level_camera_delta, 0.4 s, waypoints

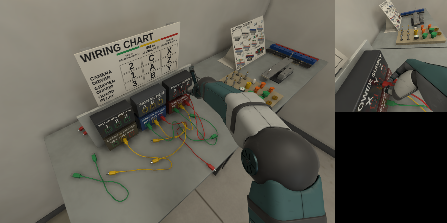R 90 535 598, -65 63 43, 75 42 52, 2, tips 15 35 123, 16 59 125, 7 45 62. Base. Head 53 49. Camera 698, 0 75 66, 100 0 0

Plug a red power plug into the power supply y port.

R500501502500500500498t505533484i507467482m500500501 B500500500
